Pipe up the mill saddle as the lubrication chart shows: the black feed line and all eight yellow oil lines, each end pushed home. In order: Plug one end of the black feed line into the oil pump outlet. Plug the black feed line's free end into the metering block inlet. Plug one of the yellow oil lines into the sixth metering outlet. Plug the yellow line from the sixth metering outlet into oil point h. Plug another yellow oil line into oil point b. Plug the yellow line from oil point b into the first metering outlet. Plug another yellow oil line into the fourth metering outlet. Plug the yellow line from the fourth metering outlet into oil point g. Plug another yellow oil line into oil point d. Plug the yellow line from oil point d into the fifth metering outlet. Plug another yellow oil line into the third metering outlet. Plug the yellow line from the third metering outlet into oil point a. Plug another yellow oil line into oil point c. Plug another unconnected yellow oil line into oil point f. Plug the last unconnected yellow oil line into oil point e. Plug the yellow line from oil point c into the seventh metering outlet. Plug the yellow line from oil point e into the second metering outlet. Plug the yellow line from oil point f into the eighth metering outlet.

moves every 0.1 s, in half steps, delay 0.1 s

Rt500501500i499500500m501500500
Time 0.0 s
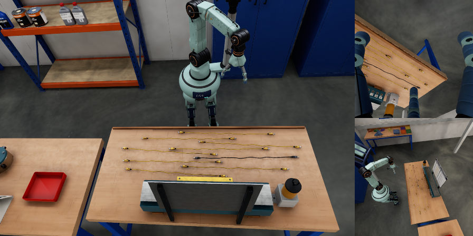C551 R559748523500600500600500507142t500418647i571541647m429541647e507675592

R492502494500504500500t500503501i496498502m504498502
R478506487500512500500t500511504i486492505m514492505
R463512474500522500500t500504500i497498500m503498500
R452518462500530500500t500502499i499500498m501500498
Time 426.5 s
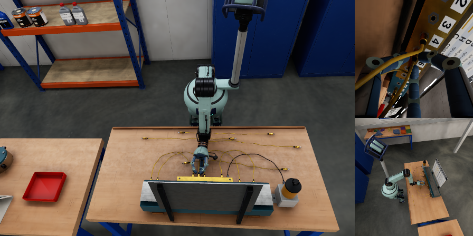C551 R495816399480512403485402491018t500483647i515508646m486508646e510722473

Rt500505500m504497500
Rt500501500m502499499
R499500496t500504498i495497497m506497497
R499502492t500501499i499499499m502499499
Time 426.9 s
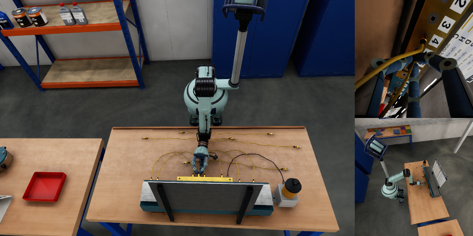C551 R495816400480512403485402491008t500489646i511506646m490506646e510722474

R498500490t500504499i496498498m505497498
R498500490t500504499i495497498m505497498
R498500488i496498499m504498498
R499500485
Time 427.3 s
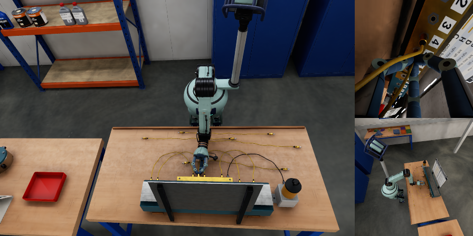C551 R495816399480512403485402491002t500491646i508505644m493504645e510723473

R498500484
R498500482
R499500479
R499500479
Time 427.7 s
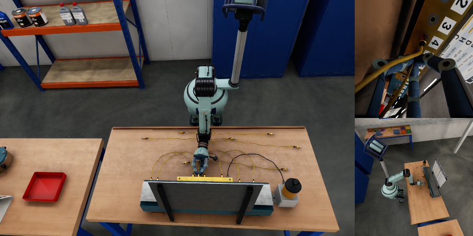C551 R495816398480512403485402491001t500491646i508504644m492504645e510723473

hold
hold
R497502492
R498502501
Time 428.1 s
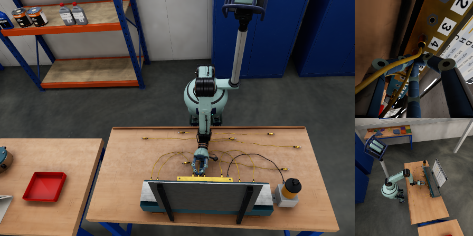C551 R495816397480512403485402491001t500491645i508504644m492504645e510723473

R499500504
R498500507
R499500509m505498498
Rt500504498i495497498m505497498
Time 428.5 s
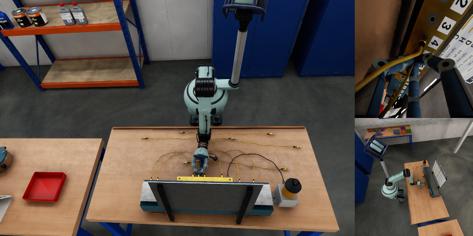C551 R495816398480512403485402491001t500491646i508505645m493504645e510722473

R500500506t500505498i494497497m506496497
Ri495497497m505497497
Rt500504498i496498498m504498498
Rt500503499i498499499m503498499
Rt500502499m502499499
Rt500500499i501500500m500500499
Rt500495500i504502501m496502500
Rt500493500i507504501m493504501
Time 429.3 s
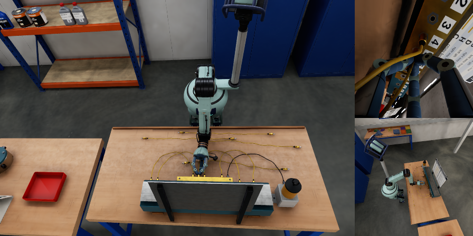C551 R495816398480512403485402491002t500490647i508505645m493504646e509722474

Rt500493500m493504501
Rt500496500
hold
hold
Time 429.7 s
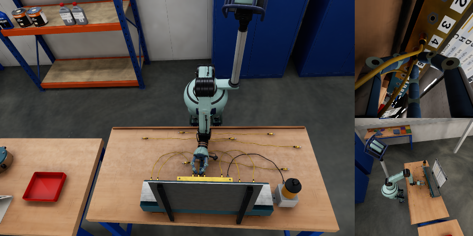C551 R495816399480512403485402491017t500483646i514508646m486508646e510722474

R501498502
R509488514
R517474524
R517460524
R513448519
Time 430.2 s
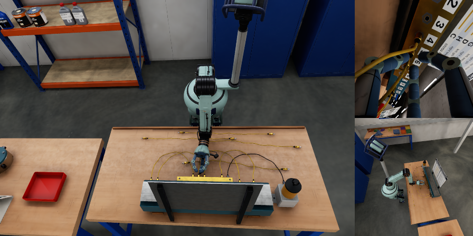C551 R497813401480512403485402491018t500483647i515508646m485509647e511719475

R508438516
R508434516499500498500
R513456512504498494500
R522480507509494488500
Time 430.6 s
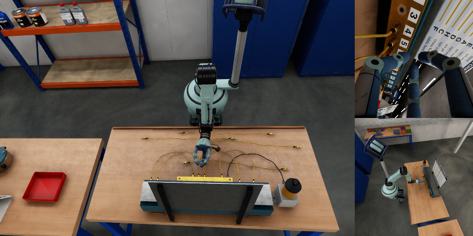C551 R499800405480512403485402491018t500483646i515508646m485509647e513707484

R533492503512492481500
R546490502516490473500i501500500
R553488506519488472500
R552490509519486472500
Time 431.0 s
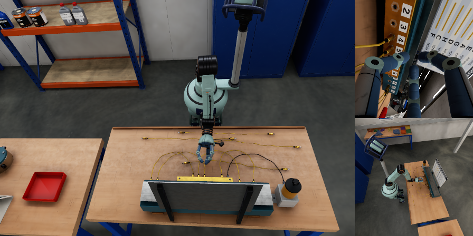C551 R507797406488523403472406481019t500483647i515509646m485509647e515699492

R548490508519486472500
R547490506521486471500
R549488506519488472500
R549488506519488472500t500499500i500501500m499500500
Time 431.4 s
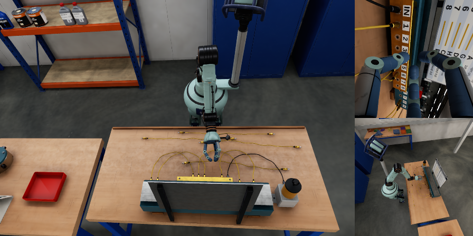C551 R518795408504538407455418465019t500483647i516508646m485509647e516692501

R546490504519486472500
R544490505519486472500
R544488505519486472500
R547488506518488472500
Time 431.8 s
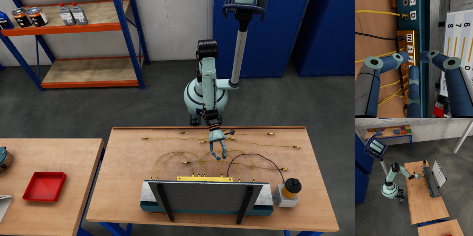C551 R529793410521548415443435449020t500482647i515509647m484509647e516688507

R551490505518486472500
R555494505519484476500
R564502500514476486500
R573510497506468498500
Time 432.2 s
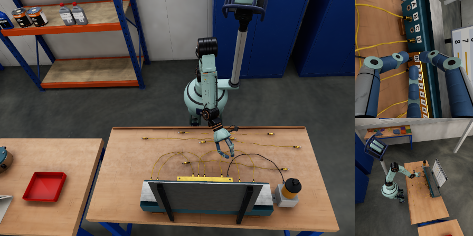C551 R541791411539553425438455436020t500482647i515509647m484509647e516687509

R577516495503464501500
R578518493503462503500
R578518491503462503500
R579516490503464503500
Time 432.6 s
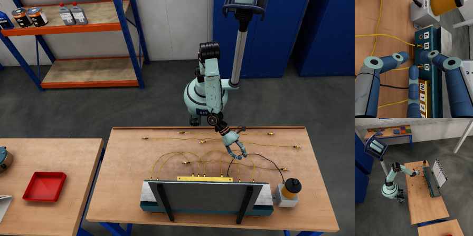C551 R558794411556556439456457421020t500482647i515509647m484509647e518691503

R579516490503464503500
R580516492503462503500
R576514493503464503500
R579514495503464503500
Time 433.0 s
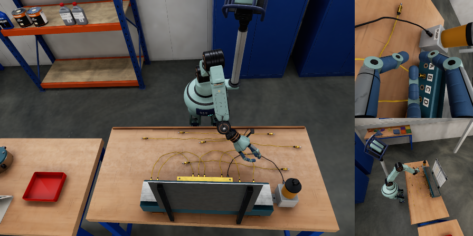C551 R576798409569559458481459411020t500482647i515509647m484509647e523698494

R578520493501466504500
R577528489501468504500
R581536488501474502500
R584542486501478502500
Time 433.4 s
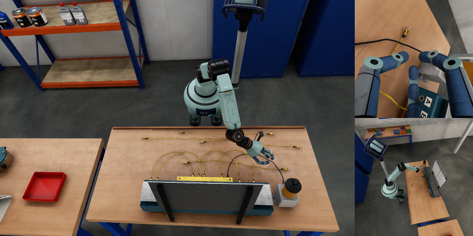C551 R593803408575562478506460408020t500482647i515509647m484509647e530707485

R584550486501482502500
R583558487501484502500
R562558490501488502500
R543552495
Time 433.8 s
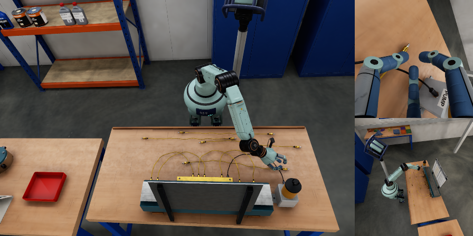C551 R612814405576564490521462410020t500482647i515509647m484509647e539722477

R521542499498498501500
R509530501
R502516499
R500506500
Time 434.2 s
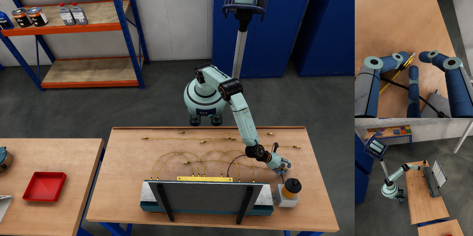C551 R618823405576565493524462411020t500482647i515509647m484509647e544730474

R500502500
hold
hold
hold
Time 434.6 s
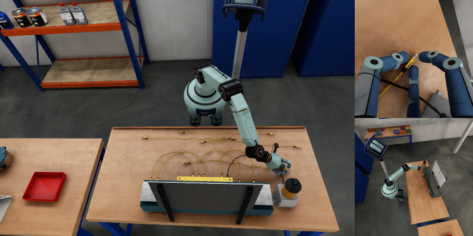C551 R618824405576565493524461411020t500482647i515509647m484509647e544731474

R500508494502498499500
R500514487502496499500
R500514489
R501510497
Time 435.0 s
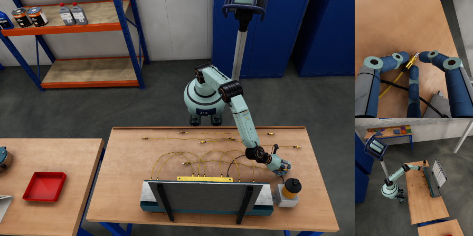C551 R618825403576565494525462411020t500482647i515509647m484509647e544734472

hold
Rt500498501m499500500
Rt500502501i496497500m503497500
hold
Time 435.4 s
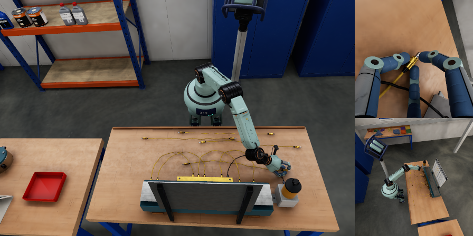C551 R618826403576564494526462411019t500484646i515509647m485510646e544735472

Rt500498501i499499500m500499500
Rt500502499i495497497m505496497
Rt500503499i494497497m506495497
Ri495497498
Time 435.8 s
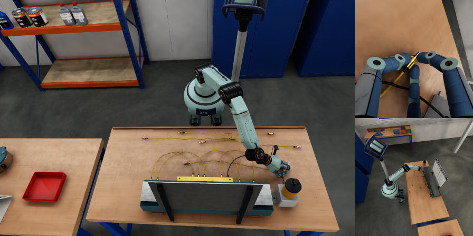C551 R618826403576564494526462411013t500486645i512507646m487509646e544735472

Rm504496498
hold
hold
R510502503498498501500
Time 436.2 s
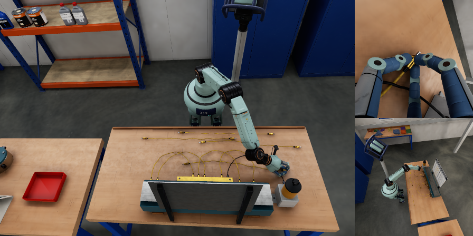C551 R618826403576564494526462411008t500487645i508504644m489509646e544735472

R522502509498496501500
R541502519500492500500
R553502528500490500500
R556502531500490500500
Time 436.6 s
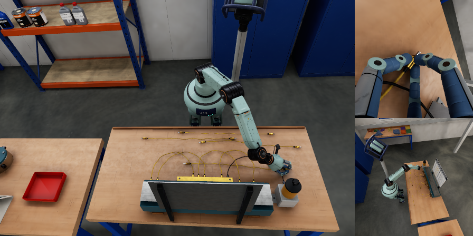C551 R622826405576565497529462412008t500487645i508504644m489509646e546735472

R553504529500490500500
R553504528500490500500
R551502528500490500500
R553502528500490500500
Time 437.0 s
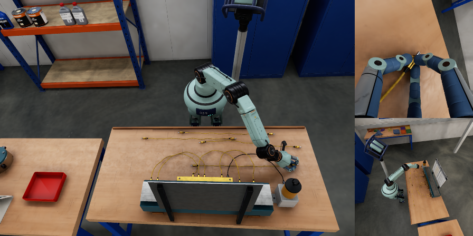C551 R634826412576565502535462415007t500488645i507504644m489509646e552737474

R550502526502490499500
R542502523501492497500
R533502515499494498500
R518504508
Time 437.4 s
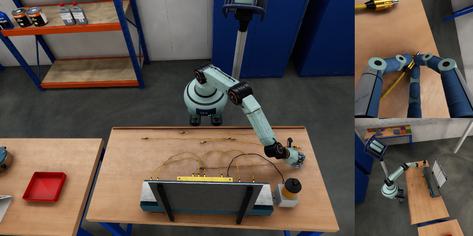C551 R644826417576564508541462417007t500488645i507504644m489509646e558741476

hold
R502502499
hold
hold
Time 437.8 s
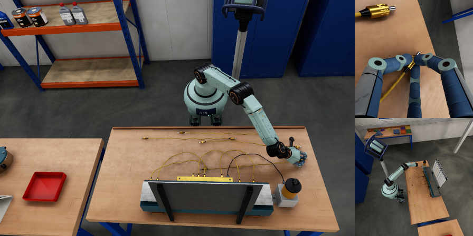C551 R646826419576564509542462418007t500488645i507504644m489509646e559741476

R500496500
R501488502
R500484513m503496498
R499482526501500497500i501501500m502497499
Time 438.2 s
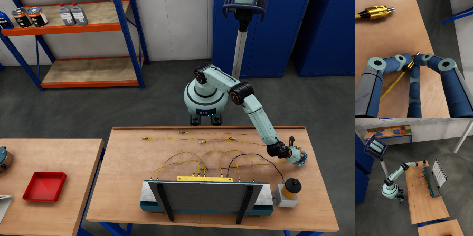C551 R647825419576564509542462418008t500487646i507504644m489509646e559740476

R498484546502502493500
R494490560501502491500
R494494566501502491500
R498498565501500491500
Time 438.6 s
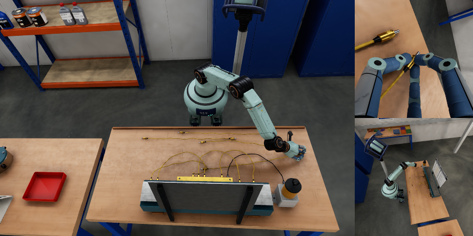C551 R646822428579561508539460417008t500487646i508505644m489509646e558731480

R500500553502500493500
R499502537502500495500
R499504520
R501510508
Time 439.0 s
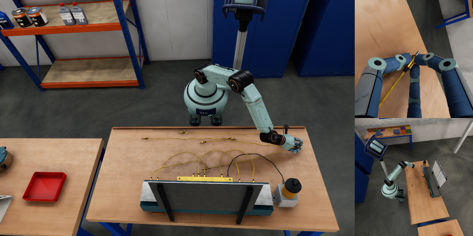C551 R646822439582556508537459417009t500487646i508505644m489509646e558725483

R501512504
R503512501
R500512500
R500514500
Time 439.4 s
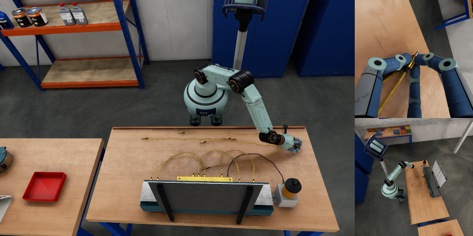C551 R646824440582556509537459417008t500487646i508505644m489509646e558726483

Ri500499500m500495499
R500508500
hold
Rt500503499i496499499m502497499
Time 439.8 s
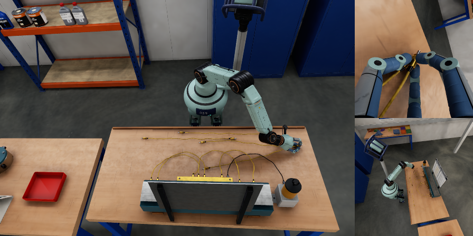C551 R646825441583556509537459417010t500487646i511506645m489508646e558726482

Ri494499499m503498499
hold
Ri494499498
hold
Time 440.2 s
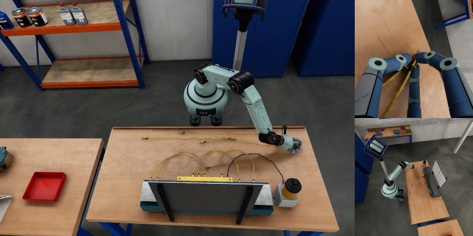C551 R646825441583556509537459417010t500488646i512505646m489508646e558726482

R502504499i493498497m504497498
R502492499t501503498
R504476499m505497498
R507456502501500496500t501502499i493498497m504498498
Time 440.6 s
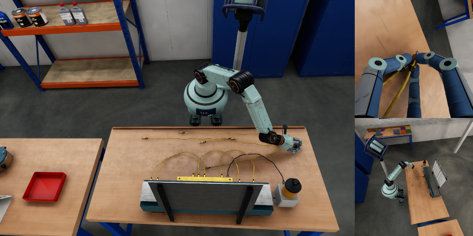C551 R646824441582556509537459417009t500488645i510505645m488508646e558726483

R512442509501500491500t500501500i494498498m503499499
R519438510502498487500
R524436508502498482500
R526440507502500482500i496498497
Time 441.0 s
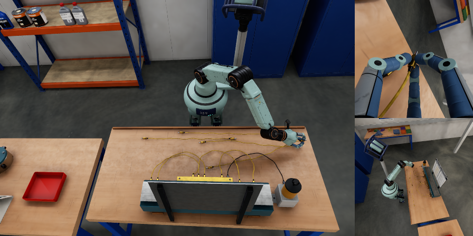C551 R649811442586549510534457416009t500487646i509505645m488508647e557720486

R525440510502500482500i497499498
R519438510500500483500
R512436509501500485500m503498498
R504438505502502489500t500504499m504497498
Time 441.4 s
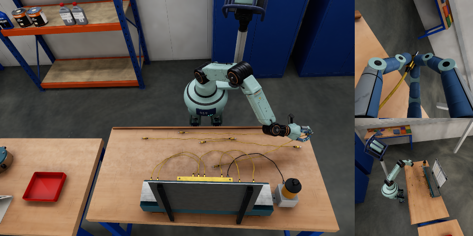C551 R654797444592538510528453416008t500487646i507504644m488509647e556716488

R500434500500502489500
R498432501501502491500
R501432502501502491500t500503498i500499500m503497498
R503434503501502491500
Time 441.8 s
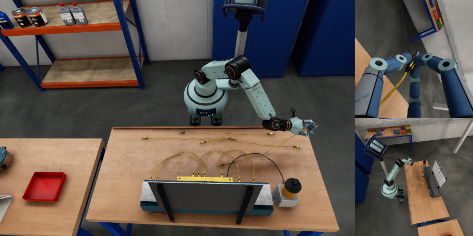C551 R654782445595531508523452415008t500487647i507504644m489509647e553710492

R504436501501504491500i500500501
R504436499500504489500
R501434497500502489500m503496498
R499434498499502492500t500504498i499500499
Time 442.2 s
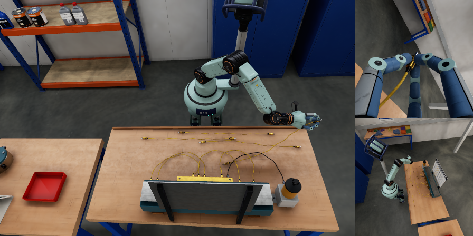C551 R655768445597524506518451414008t500487646i508504645m489509646e551704496

R499434498499504492500
R498434501501504491500
R498436501501504491500
R498436501501502491500
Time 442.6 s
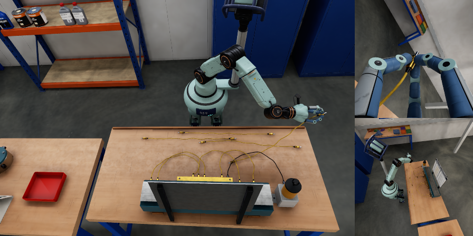C551 R655753444598518504512451414008t500487646i507505644m489509646e547699501

R496436501501502491500
R497436497499504492500
R495430491499506492500
R495430491500506494500
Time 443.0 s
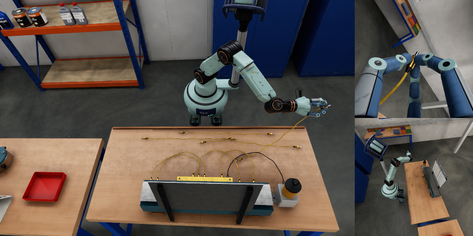C551 R654739444599512501507450414008t500487646i507505644m489509646e544694505

R493430492500504494500i500499500
R493430492499504492500
R490430489501506491500
R492434490502506493500
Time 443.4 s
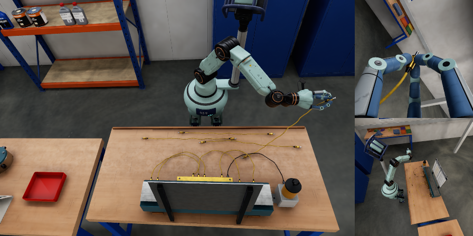C551 R653723442600507497501450414008t500487646i508504644m489509646e541691509

R497436492500504494500
R498436490500504494500
R495434487500504494500
R493434486498504494500
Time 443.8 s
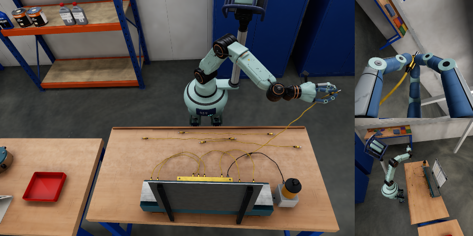C551 R652709439600502494496450413008t500487646i508504644m489509646e539689511

R491436486499504496500
R491436482501504496500
R493438481501502496500m503495498
R496446482501502496500
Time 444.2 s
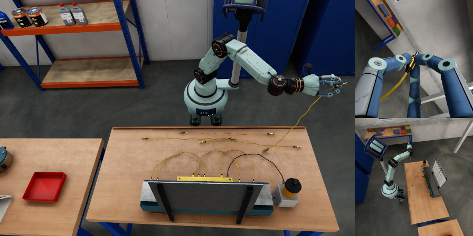C551 R650694436600499492492450414008t500487646i508504644m489509646e538688512

R497454486499502496500
R496464489499502496500
R497474492
R499486496
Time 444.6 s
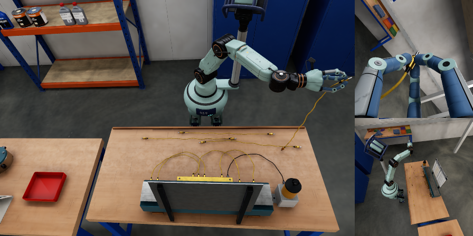C551 R649685433600497491490450414008t500487646i508504644m489509646e538689511

hold
hold
hold
hold
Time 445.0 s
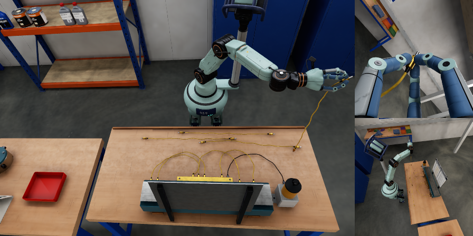C551 R649684433599497490490450414008t500487646i508504644m488509647e538689511

Rm503495498
hold
Ri501500500
hold
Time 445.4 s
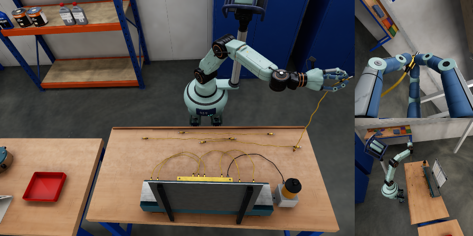C551 R649684433599496490490450414008t500487646i508504644m488509647e538689511

hold
hold
Ri499500500
hold
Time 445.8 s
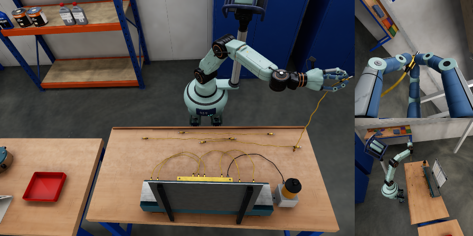C551 R649684433599496490490450414009t500487646i509504644m488509647e538689511

hold
Rm503496498
hold
hold
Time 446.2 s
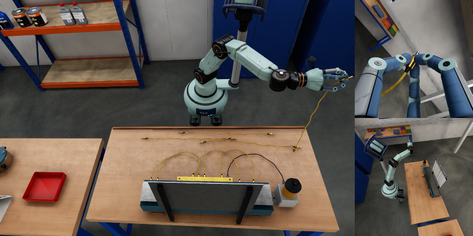C551 R649684433599496490490450414008t500487646i508504645m488509647e538689511

Rm504495498
hold
hold
hold
